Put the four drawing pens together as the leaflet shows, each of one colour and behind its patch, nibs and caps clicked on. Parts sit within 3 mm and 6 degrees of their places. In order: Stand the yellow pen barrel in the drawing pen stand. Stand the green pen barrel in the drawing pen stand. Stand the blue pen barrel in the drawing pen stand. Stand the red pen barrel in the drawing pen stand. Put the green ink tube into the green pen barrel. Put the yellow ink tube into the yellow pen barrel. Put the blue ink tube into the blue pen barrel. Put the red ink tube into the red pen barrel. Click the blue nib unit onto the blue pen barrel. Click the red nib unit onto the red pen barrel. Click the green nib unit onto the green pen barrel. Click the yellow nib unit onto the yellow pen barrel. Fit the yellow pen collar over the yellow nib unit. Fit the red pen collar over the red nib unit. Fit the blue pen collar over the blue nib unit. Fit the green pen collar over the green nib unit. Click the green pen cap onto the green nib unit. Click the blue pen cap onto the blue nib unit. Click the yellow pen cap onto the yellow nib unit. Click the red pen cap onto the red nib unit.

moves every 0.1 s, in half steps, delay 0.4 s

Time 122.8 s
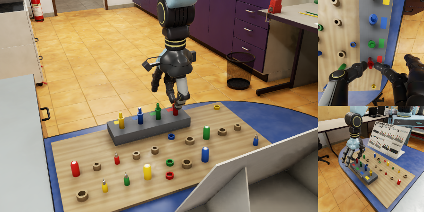C529 R511616468499600506463494593019t500477675i530603673m500520678r470604672e537459392

Ri500504497
Rr500501499
R500494500r500501499
R500484500
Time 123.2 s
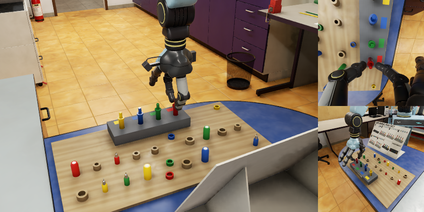C529 R511616468499600506463494593023t500476676i530619661m500522678r470622659e537459392

R502470499
R505458496r500502498
R518460487500504500500
R543472475500514500500
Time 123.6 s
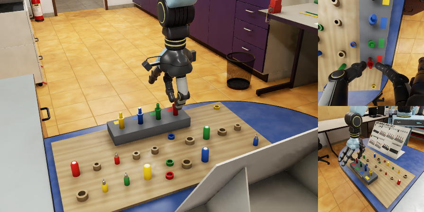C529 R511615468499600506463494593022t500476676i530625657m500522678r470623658e537459392

R567488464500522500500t500499500
R576496459500526500500
R576500455498526501500
R576500455498526501500
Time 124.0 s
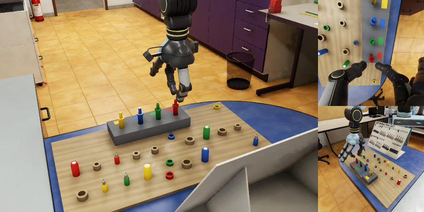C529 R513608466499600507464494593022t500476676i530625657m500522678r470623659e539454389

R579500456500524500500m500501500
R580500453500524500500
R578498454500526500500t500499500
R579498456497526499500m500501500
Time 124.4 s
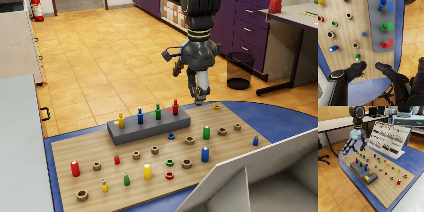C529 R528607457500600507482493598023t500475676i530625657m500522678r470623659e545447384

R578500458497526499500
R578502458497524499500
R578502458500526500500t500499500m500501500
R578506458500526500500
